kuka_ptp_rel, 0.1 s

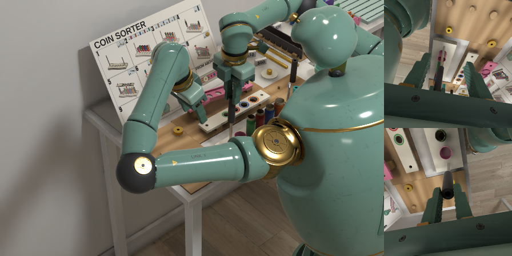R joints 127 -9 -79 90 -111 121 150, 370 119 205, 1 0 -100, -100 -1 -1, 19. L joints 131 75 -82 129 164 -113 9, 373 249 218, 0 -34 -94, 100 0 0, 55. Torso joints 183. Base. Camera -605 1068 1241, 59 -49 -64, -64 -77 0

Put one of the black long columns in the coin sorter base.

R: PTP_REL {A1 -0.31, A2 0.07, A3 -0.15, A4 0.29, A5 -0.14, A6 -0.24, A7 0.26}
R: GRIP(16.6)
